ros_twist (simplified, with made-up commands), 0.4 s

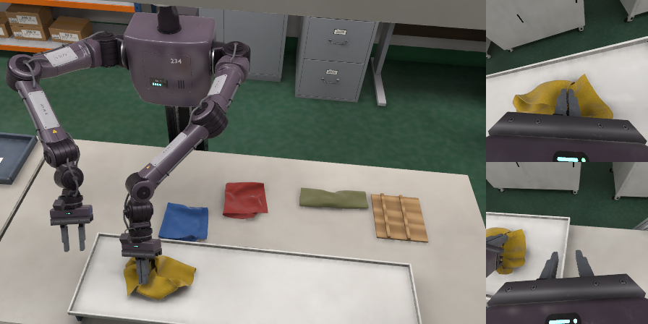R 691 -190 966, 63 12 -77, 18 -98 0, 34. L 741 22 901, 67 13 -73, -15 -94 -31, 2. Base. Camera 1403 340 2130, -69 -4 -72, -9 100 3

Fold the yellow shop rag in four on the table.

right_twist: {linear: {x: 0.000, y: 0.000, z: 0.000}, angular: {x: 0.00, y: 0.00, z: 0.00}}
right_gripper: {position: 0.034}
left_twist: {linear: {x: 0.000, y: 0.003, z: 0.004}, angular: {x: 0.00, y: 0.00, z: -0.02}}
left_gripper: {position: 0.000}
cmd_vel: {linear: {x: 0.000, y: 0.000}, angular: {z: 0.000}}
